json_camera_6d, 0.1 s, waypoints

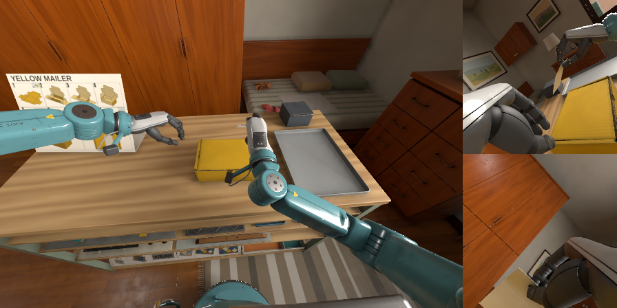R 59 -89 507, -2 -34 94, 0 -94 -34, 0, tips 16 40 123, 20 51 125, 5 50 125. L -174 -48 521, 42 48 76, -69 72 -7, 10, tips 15 -35 125, 21 -59 125, 4 -59 126. Base. Head -4 48. Camera 1332, 0 -67 -74
{"right": {"position": [0.059, -0.089, 0.507], "rotation": [-1.000, 0.010, -0.019, -0.003, -0.939, -0.345], "gripper": 0.000, "thumb": [0.016, 0.040, 0.123], "index": [0.020, 0.051, 0.125], "middle": [0.005, 0.050, 0.125]}, "left": {"position": [-0.174, -0.048, 0.521], "rotation": [0.584, 0.499, -0.640, -0.692, 0.719, -0.071], "gripper": 0.010, "thumb": [0.015, -0.035, 0.125], "index": [0.021, -0.059, 0.125], "middle": [0.004, -0.059, 0.126]}, "base": [0.000, 0.000, 0.000], "head": [-0.069, 0.840]}

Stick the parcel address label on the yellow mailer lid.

{"right": {"position": [0.041, -0.083, 0.499], "rotation": [-1.000, 0.019, -0.025, -0.009, -0.939, -0.345], "gripper": 0.000, "thumb": [0.017, 0.051, 0.119], "index": [0.020, 0.043, 0.122], "middle": [0.004, 0.046, 0.123]}, "left": {"position": [-0.163, -0.050, 0.524], "rotation": [0.532, 0.556, -0.639, -0.761, 0.645, -0.073], "gripper": 0.010, "thumb": [0.016, -0.035, 0.125], "index": [0.021, -0.060, 0.125], "middle": [0.004, -0.058, 0.125]}, "base": [0.000, 0.000, 0.000], "head": [-0.060, 0.827]}
